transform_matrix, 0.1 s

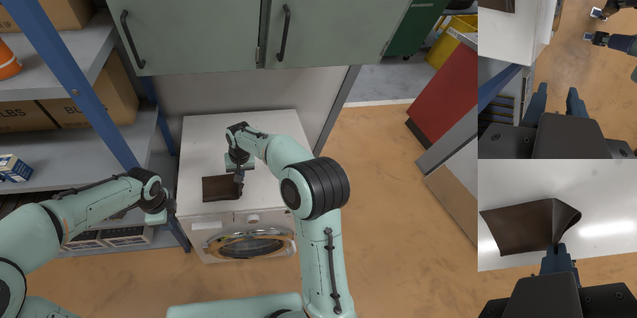R 455 -50 96, 2 0 -100, 4 -100 0, 5. L 303 188 117, 0 1 -100, -100 -4 0, 32. Camera 29 -8 767, 60 -6 -80, -10 -100 0
right matrix: 0.999 0.035 0.016 0.455 0.035 -0.999 0.001 -0.050 0.016 0.000 -1.000 0.096; gripper: 0.005
left matrix: 0.038 -0.999 0.002 0.303 -0.999 -0.038 0.006 0.188 -0.006 -0.002 -1.000 0.117; gripper: 0.032

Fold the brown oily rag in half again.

right matrix: 0.999 0.036 0.016 0.452 0.036 -0.999 0.000 0.006 0.016 0.001 -1.000 0.093; gripper: 0.003
left matrix: 0.038 -0.999 0.002 0.303 -0.999 -0.038 0.005 0.188 -0.005 -0.002 -1.000 0.117
